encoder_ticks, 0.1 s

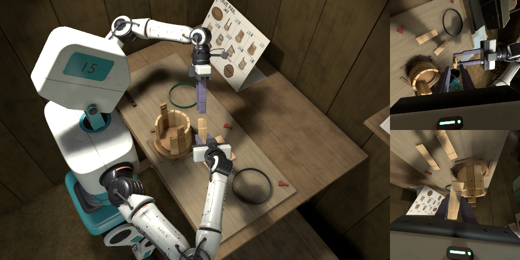R joints 121 81 -113 128 -53 45 151, 398 -141 217, 26 77 -58, -92 39 10, 32. L joints 117 12 -98 67 -32 83 34, 431 -77 304, -31 -50 -81, -26 -77 58, 30. Torso joints 380. Base. Camera 2 -705 1299, 30 47 -83, 84 -54 0
3421,2970,759,3510,1442,2557,3764,32,3376,2182,936,2805,1683,2997,2438,30,380,0,0,2048

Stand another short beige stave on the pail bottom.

3420,2970,759,3509,1443,2557,3764,0,3372,2181,933,2820,1678,2981,2443,30,380,0,0,2048
